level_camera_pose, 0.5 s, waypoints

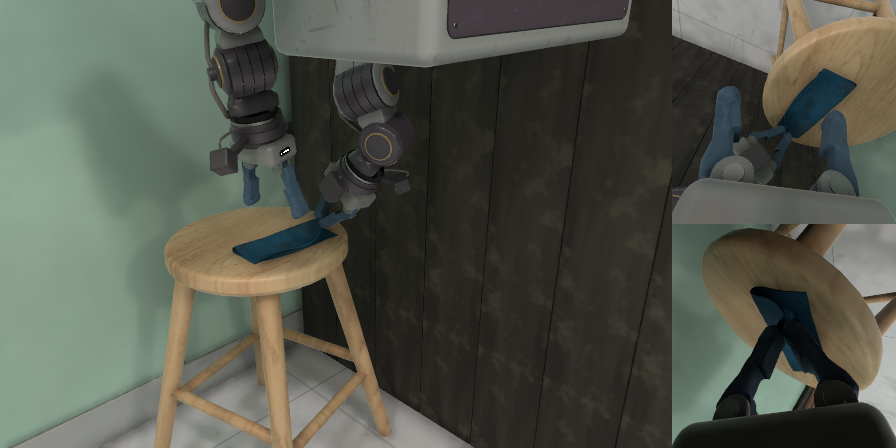R -25 321 821, -50 78 38, 47 62 -63, 1. L -87 250 695, 11 98 14, -79 0 62, 72. Base. Camera 808, -1 38 93, 100 3 0
R494580455450578538547562437001 L478562424511598514421500562072 B500500500

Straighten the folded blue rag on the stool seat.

R494580455450578538547562437000
